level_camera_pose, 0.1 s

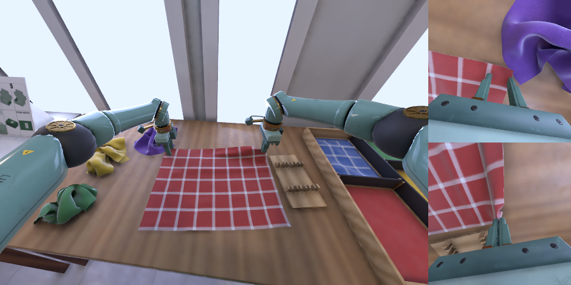R 216 441 446, 0 100 0, 0 0 100, 2. L -206 476 477, 0 100 0, 1 0 100, 34. Base. Head 0 42. Camera 498, 0 67 74, 100 0 0
R554610362500600500500500600002 L448619369500600500501500600034 B500500500 E500500

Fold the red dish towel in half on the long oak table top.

R554610362500600500500500600004 L448621369500600500501500600034 E501500
